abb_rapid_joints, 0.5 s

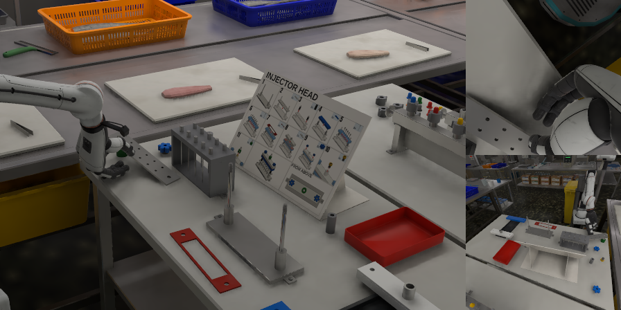R joints 6 -3 113 6 60 144, 627 13 895, 85 21 -49, -52 16 -84, 24, tips 21 44 177, 33 89 178, 9 90 178, -14 57 94, -30 56 84. Torso joints 303. Base. Camera -355 -1415 1811, 62 63 -46, 72 -69 4
MoveAbsJ [5.8,-3.0,113.5,6.5,60.0,143.7], vmax, fine, tool0;
g_MoveTo 23.9;
Set_thumb [21.4,43.9,177.0];
Set_index [33.4,88.6,177.8];
Set_middle [8.7,89.5,178.0];
Set_ring [-14.4,57.2,93.7];
Set_little [-30.4,55.9,84.3];
Set_torso [303.2];
Set_base [0.0,0.0,0.0];

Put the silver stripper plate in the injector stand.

MoveAbsJ [5.5,-0.1,110.4,6.3,60.0,144.1], vmax, fine, tool0;
Set_thumb [21.5,44.0,177.0];
Set_index [33.4,88.7,177.8];
Set_middle [8.7,89.3,177.9];
Set_ring [-14.3,57.1,94.2];
Set_little [-30.2,55.9,84.4];
Set_base [0.0,0.1,0.0];
